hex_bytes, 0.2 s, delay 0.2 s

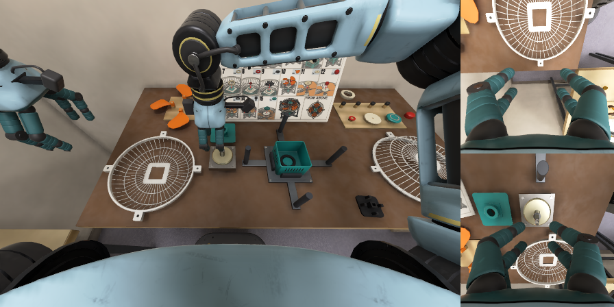R -42 324 253, 0 100 0, 0 0 -100, 36, tips 18 -26 131, 19 26 131, -19 26 131, -19 -26 131. L -347 250 222, 0 100 0, -5 0 -100, 69, tips 18 42 131, 19 -42 131, -19 -43 131, -19 42 131. Base. Head 0 57. Camera 445, 0 84 54, 100 0 0

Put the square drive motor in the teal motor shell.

8057FF902800800800BD380083A8018007B88018007B8801800854800800800800800800800625800800800800800800800800800800800800800800800800800
